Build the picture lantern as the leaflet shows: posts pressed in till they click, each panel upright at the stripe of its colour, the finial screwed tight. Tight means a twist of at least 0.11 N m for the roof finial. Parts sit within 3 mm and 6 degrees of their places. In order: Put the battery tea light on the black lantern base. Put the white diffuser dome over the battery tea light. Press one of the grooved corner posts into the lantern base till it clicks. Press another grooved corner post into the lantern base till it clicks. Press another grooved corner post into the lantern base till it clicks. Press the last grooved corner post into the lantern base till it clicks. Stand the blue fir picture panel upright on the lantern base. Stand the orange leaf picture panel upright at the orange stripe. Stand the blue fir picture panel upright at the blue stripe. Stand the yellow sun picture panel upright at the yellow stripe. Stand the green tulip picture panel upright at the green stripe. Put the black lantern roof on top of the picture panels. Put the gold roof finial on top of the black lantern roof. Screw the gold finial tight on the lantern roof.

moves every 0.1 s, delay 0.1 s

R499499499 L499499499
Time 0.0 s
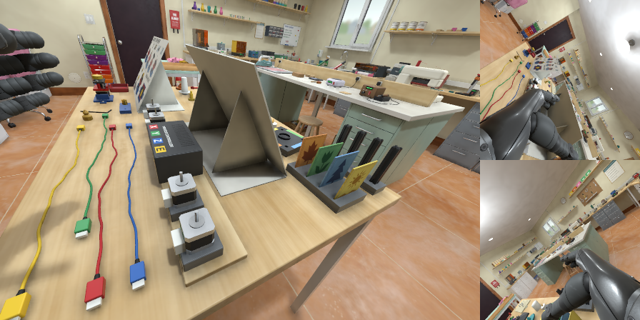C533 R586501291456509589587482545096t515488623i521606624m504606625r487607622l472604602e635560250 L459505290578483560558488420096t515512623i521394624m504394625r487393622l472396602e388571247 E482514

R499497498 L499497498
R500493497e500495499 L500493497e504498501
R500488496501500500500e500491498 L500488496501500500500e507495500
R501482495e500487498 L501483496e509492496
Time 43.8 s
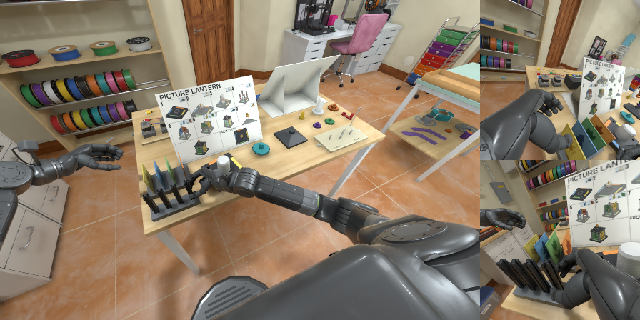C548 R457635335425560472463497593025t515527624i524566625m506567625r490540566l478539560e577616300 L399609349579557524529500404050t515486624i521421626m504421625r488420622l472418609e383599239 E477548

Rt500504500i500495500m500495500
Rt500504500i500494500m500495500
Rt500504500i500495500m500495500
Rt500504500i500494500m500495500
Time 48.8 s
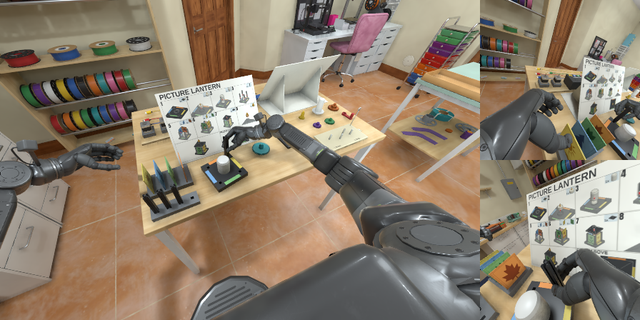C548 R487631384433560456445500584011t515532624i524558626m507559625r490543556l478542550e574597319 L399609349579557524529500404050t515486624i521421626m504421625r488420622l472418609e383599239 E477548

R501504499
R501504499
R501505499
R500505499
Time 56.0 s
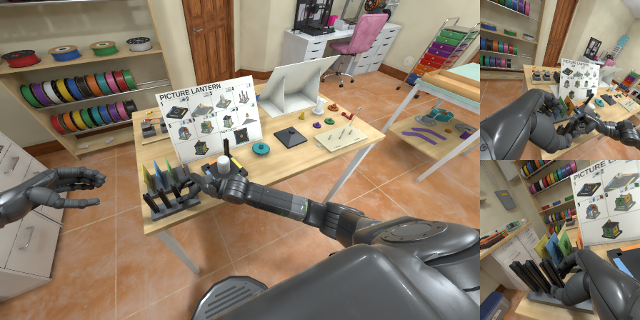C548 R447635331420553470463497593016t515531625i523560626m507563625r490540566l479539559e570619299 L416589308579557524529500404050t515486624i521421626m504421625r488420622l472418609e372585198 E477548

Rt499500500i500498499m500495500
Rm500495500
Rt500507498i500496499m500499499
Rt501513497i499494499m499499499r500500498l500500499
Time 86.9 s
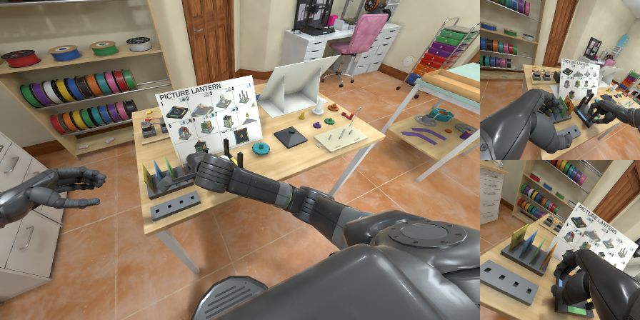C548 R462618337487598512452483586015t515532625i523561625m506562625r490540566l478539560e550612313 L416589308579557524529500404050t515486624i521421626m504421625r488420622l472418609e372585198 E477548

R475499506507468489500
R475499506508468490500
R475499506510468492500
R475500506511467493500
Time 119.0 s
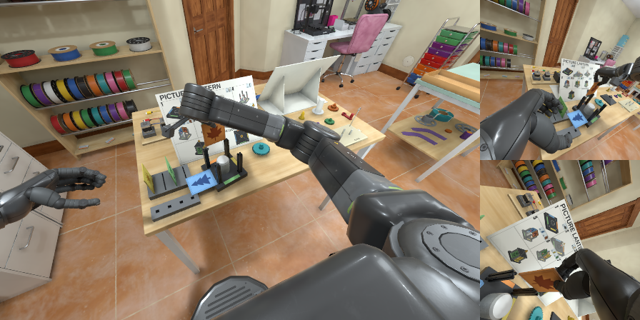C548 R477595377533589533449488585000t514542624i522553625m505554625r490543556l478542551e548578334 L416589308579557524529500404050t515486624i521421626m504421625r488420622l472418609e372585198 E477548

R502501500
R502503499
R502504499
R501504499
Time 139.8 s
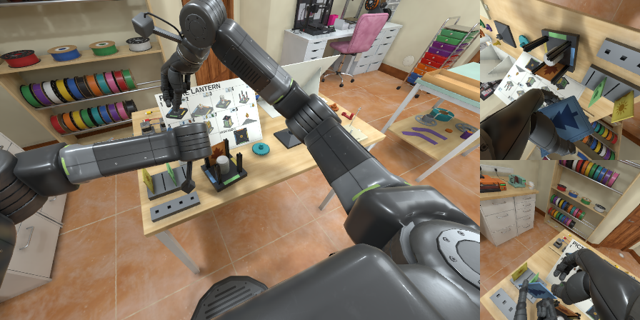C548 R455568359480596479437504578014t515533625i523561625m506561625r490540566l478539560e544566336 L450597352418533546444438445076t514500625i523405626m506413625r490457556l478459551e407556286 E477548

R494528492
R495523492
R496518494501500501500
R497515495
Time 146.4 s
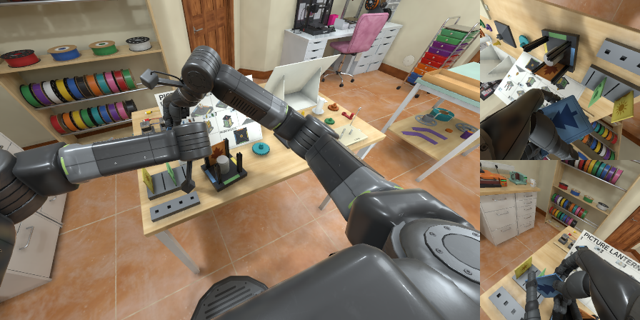C548 R451584355479596479437503578000t515541624i524554625m506554625r490543556l478542550e546575334 L450597352418533546444438445096t515512623i524395624m506394626r490460566l479460559e407556286 E477548

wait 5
L503499495
L508500489
L514501483
L518502479
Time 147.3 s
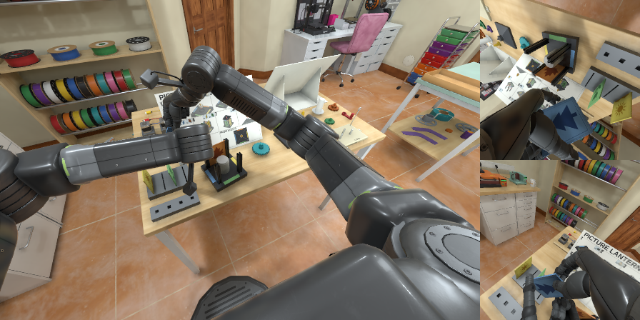C548 R451584355479596479437503578000t515541624i524554625m506554625r490543556l478542550e546575334 L453597349418533546444438445096t515512623i524395624m506394626r490460566l479460559e408557287 E477548

L518501478
L516501480
L512501485
hold
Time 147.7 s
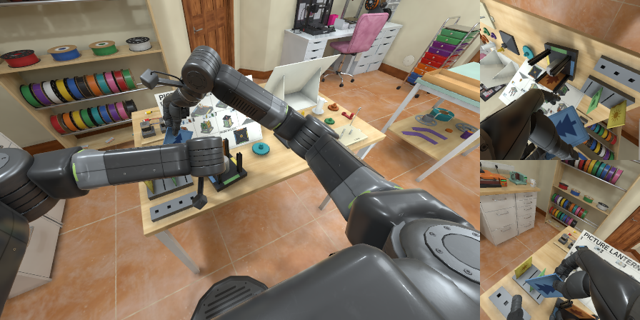C548 R451584355479596479437503578000t515541624i524554625m506554625r490543556l478542550e546575334 L459598342418533547444438445096t515512623i524395624m506394626r490460566l479460559e412558288 E477548

L501499497
hold
hold
R502499498502496500500 L505499490500499498500t500490501i500505501m500505499
R505498498504492500500 L508498481500497494500t500485501i500511501m500511499
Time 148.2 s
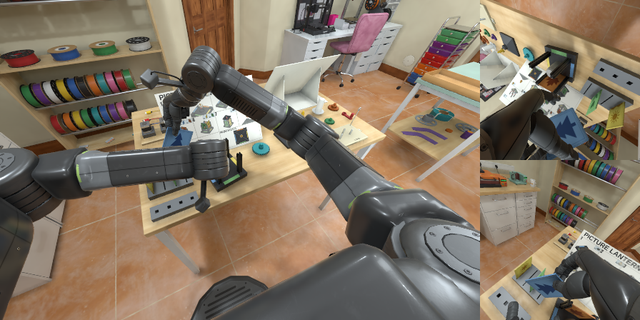C548 R452584355479596480436502577000t515541624i524554625m506554625r490543556l478542550e546575334 L460598340418534546444439444096t515509624i524396625m506395625r490460566l479460559e412558288 E477548

R509498499506487500500 L503494475500491485500t500485501i500512501m500511500e490505495
R511499499508483501500 L493490475499486476500t500488500i500511500m500513500e478506488
R512500499510480501500 L484487477499482470500t500488500i500510500m500513501e467499482
R512500498511478501500 L480487478498482468500t500493500i500510500m500512500e461501476
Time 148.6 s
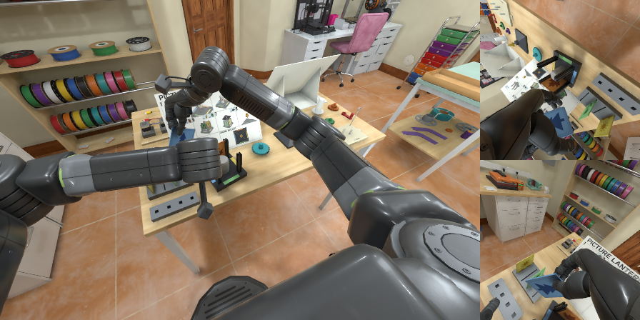C548 R456585356482597486421495561000t515541624i524554625m506554625r490543556l478542550e551576334 L459596331425557533438455436064t515491624i524412626m506412625r490460566l479460559e405560285 E477548

R512500498511478501500 L479486479498481469500t500495500i500509500m500505500
R513500498510478501500 L479487479498481469500i500504500m500505500
R514501498510478501500 L478489480499481469500t500501500i500499500m500501500
R514501498510478501500t504517493m499492496 L476490481499482469500t500495500i500501500m500504500r500500499
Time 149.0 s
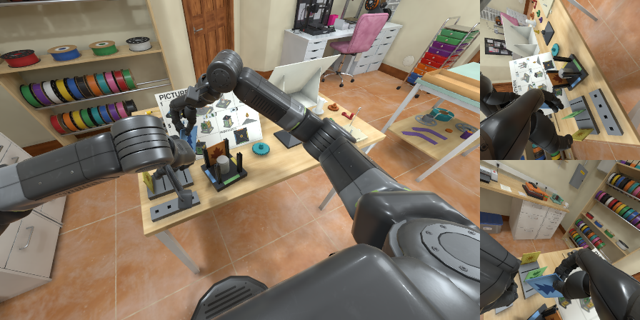C548 R461585356484599495407487534000t515541624i524554625m506554625r490543556l478542550e558577333 L452592323450585515442479421053t515487624i524419626m506419625r490460566l479460559e390565273 E477548

R514502498510479500500 L475491482498482469500t500499500m500501500r500500501
R513503498510479500500 L474491483498482469500t500495499i500503499m500503499r499500500
R513503499510479501500 L473493484498482468500t500501500i500501500m500500499r500500501e473523448
R513503499511478501500 L472495485499481468500m500499500
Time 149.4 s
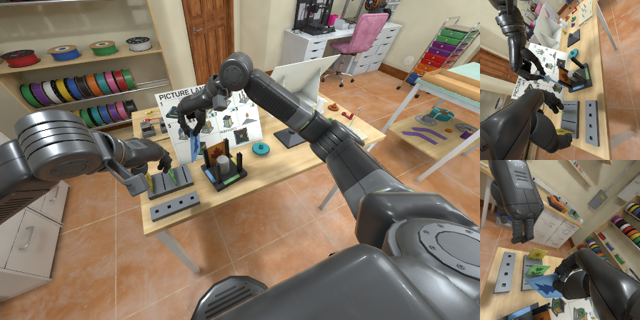C548 R466587356484599504401484504000t516541624i524554625m506554625r490543556l478542550e563578332 L443590316488599504458499409047t515483624i524421625m506422625r490460566l479460559e377573255 E477548

R514503499511478501500 L470497487498481468500
R514504499511478501500 L470497488498482469500l500501501
R514505499510478501500 L469498489498482469500
R514506498510478501500 L469500490499482469500
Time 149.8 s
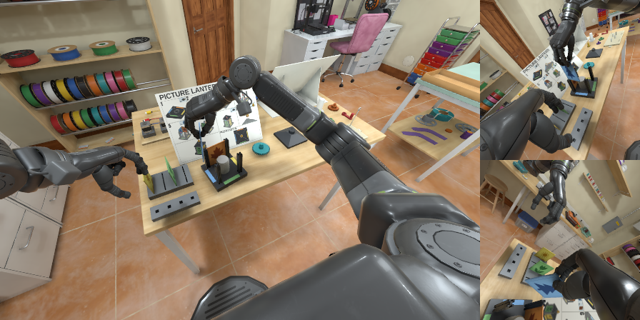C548 R471588356480597513405484472000t516541624i524554625m506554625r490543556l478542550e566579331 L433589312529596504484509402050t515485624i524421626m506420625r490460566l478461560e370578231 E477548

R514506499510478500500 L468501491499481468500
R514505499510480500500 L468502491499481469500
R511504500508484500500 L468502491498482469500
R508503499505489501500t503517493i497490495 L471502492498484471500
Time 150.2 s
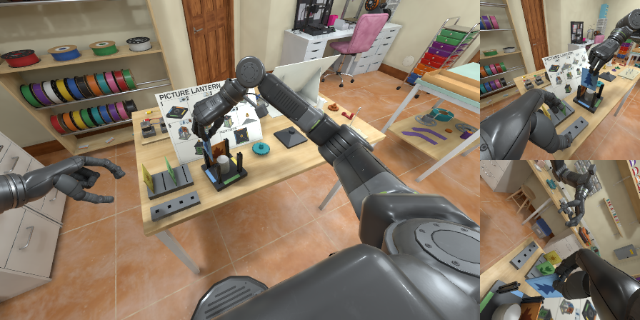C548 R476591356475595520416489447000t516541624i524554625m506554625r490543556l478542550e568580331 L422589309564575514513507401050t515485624i524421626m506420625r490460567l478461560e367576207 E477548

R504501499503494500500 L477502494499486476500
R502500499501497500500 L484501495500490483500
L493500497500495491500
R501499500 L498500499500498497500
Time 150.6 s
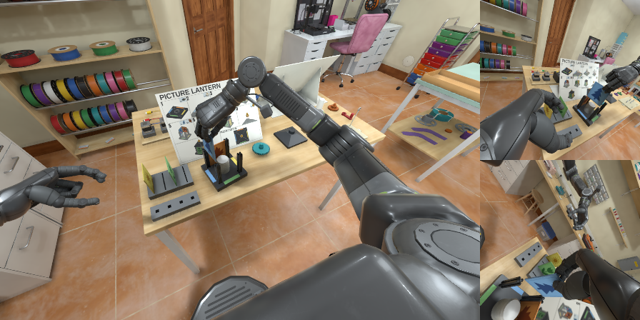C548 R477591356473594521420490441000t516541624i523554625m506554625r490543556l478542550e568580331 L415589308579557523528500404050t515485624i524421626m506420625r490460567l478461560e368570196 E477548

hold
hold
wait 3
R503499500 L503499499
L504499499
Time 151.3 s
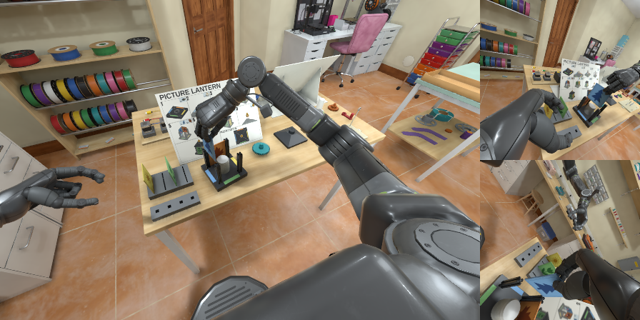C548 R477591356474594520420490441000t516541624i523554625m506554625r490543556l478542550e568580331 L415589308579557524529500404050t515485624i524421626m506420625r490460567l478461560e368570196 E477548

hold
hold
hold
R501501499501500500500
R501504499503500501500
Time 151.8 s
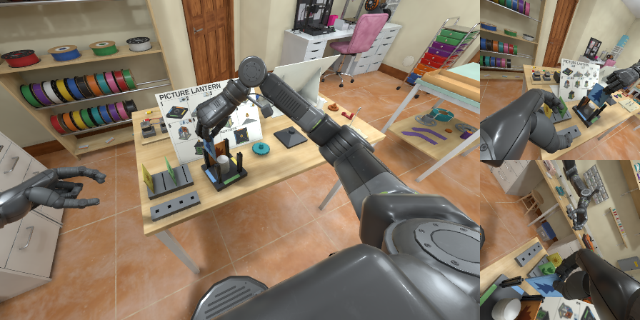C548 R477591356474594521420490441000t516541624i523554625m506554625r490543556l478542550e568580331 L415589307579557524529500404050t515485624i524421626m506420625r490460567l478461560e368570196 E477548

R502505499503500501500
R502505499503500501500
Rt502517493i498491496
hold
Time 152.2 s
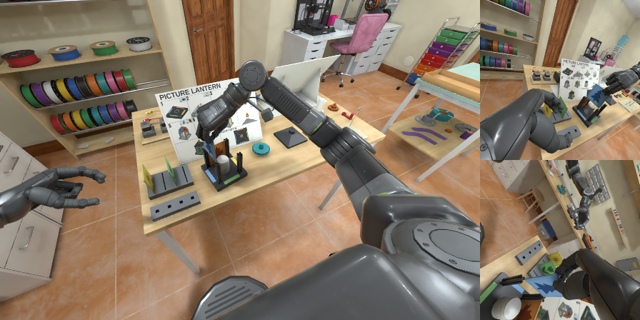C548 R477593356473593524420492441000t516541624i523554625m506554625r490543556l478542550e569582330 L415589307579557524529500404050t515485624i524421626m506420625r490460567l478461560e368570196 E477548

hold
R501500500
R502501500
R502502499
R501502499
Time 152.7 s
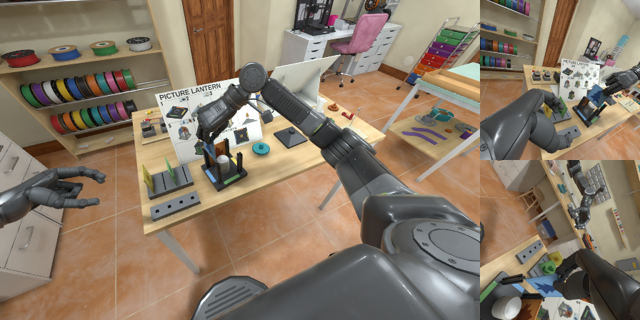C548 R477594357473593524420492441000t515541624i523554625m506554625r490543556l478542550e570582329 L415589307579557524529500404050t515485624i524421626m506420625r490460567l478461560e368570196 E477548

R501503499
R501504500
R501504500
R501503500
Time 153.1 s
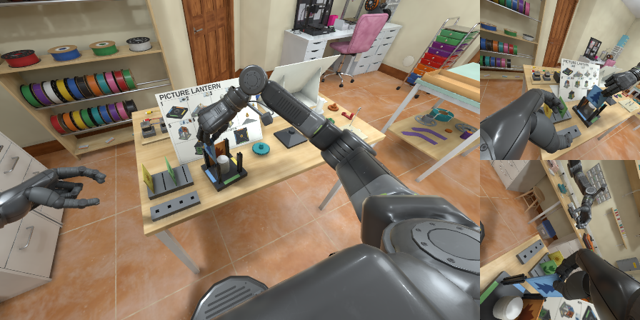C548 R477596357473593524420492441000t515541624i523554625m506554625r490543556l478542550e570583329 L415589307579557524529500404050t515485624i524421626m506420625r490460567l478461560e368570196 E477548

R501502499
hold
hold
hold
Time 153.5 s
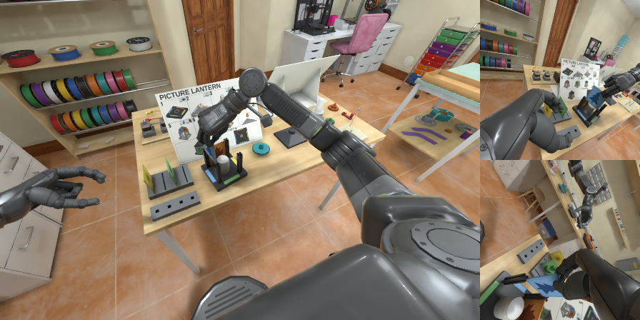C548 R477597356473593524420492441000t515541624i523554625m506554625r490543556l478542550e570583329 L415589307579557524529500404050t515485624i524421626m506420625r490460567l478461560e368570196 E477548

R501507499
R501515499
R502523499
R502525500
R502528500
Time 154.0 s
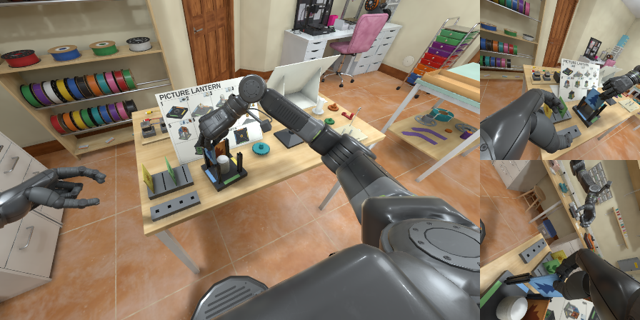C548 R477603356473593524420492441000t515541624i523554625m506554625r490543556l478542550e571587327 L415589307579557524529500404050t515485624i524421626m506420625r490460567l478461560e368570196 E477548

R501528500
R501528499e504509494
R501526499
R501520500
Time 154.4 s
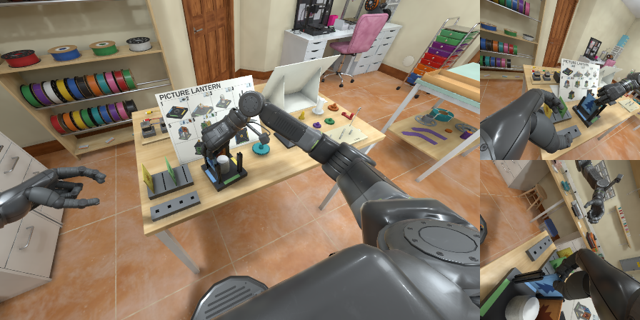C548 R477614356473593524420492441000t515541624i523554625m506554625r490543556l478542550e572591325 L415589307579557524529500404050t515485624i524421626m506420625r490460567l478461560e368570196 E477548

R501514499
R501510500
R501508500
hold
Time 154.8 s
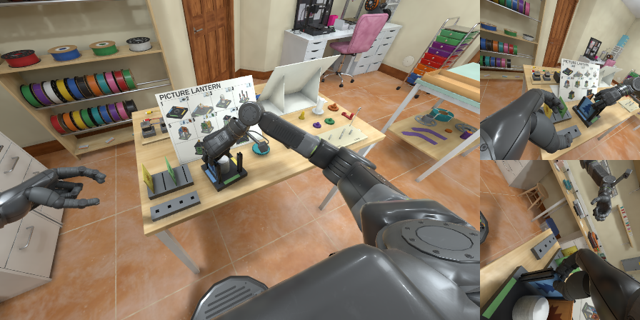C548 R477620357473593524420492441000t515541624i523554625m506554625r490543556l478542550e572593323 L415589307579557524529500404050t515485624i524421626m506420625r490460567l478461560e368570196 E477548

R501501499
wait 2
R502498499t501509497i499496498m500496498
Rt501500500i500500501m500499500
Rt500499500i500501500m500501500
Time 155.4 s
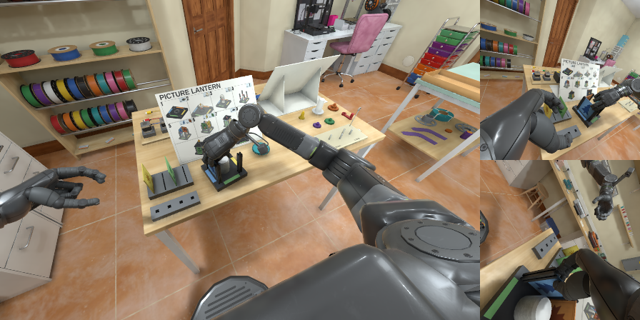C548 R477621356473593524420492441000t515540624i523555626m506555625r490543556l478542550e573593323 L415589307579557524529500404050t515485624i524421626m506420625r490460567l478461560e368570196 E477548

Rt500498500i500501500m500501500
Ri500502499m500502499
Rt500498500i500503500m500503500
Rt500494500i500506500m500506500r500498504l500499503
Rt500494500r500499504
